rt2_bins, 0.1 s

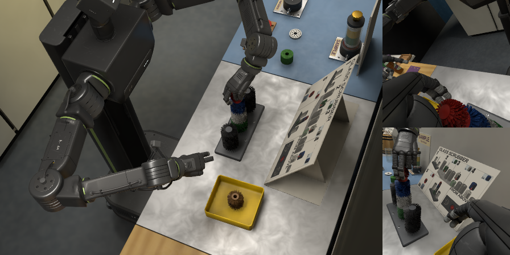R 436 -224 231, -27 42 -86, 84 55 1, 74, tips 12 -4 105, 20 82 106, 5 83 106, -8 34 55, -18 33 50. L 466 40 223, 0 0 -100, 49 87 0, 50, tips 13 -8 104, 20 -71 106, 5 -70 105, -8 -34 54, -18 -33 48. Base. Camera 889 -799 1555, -32 43 -84, 90 42 -13

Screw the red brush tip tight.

0 128 128 128 128 128 128 21 128 128 128 128 128 128 128 128 128 128 128 128 128 128 128 129 128 128 127 127 150 97 128 128 128 128 128 128 128 128 128 128 128 128 128 128 128 128 128 128
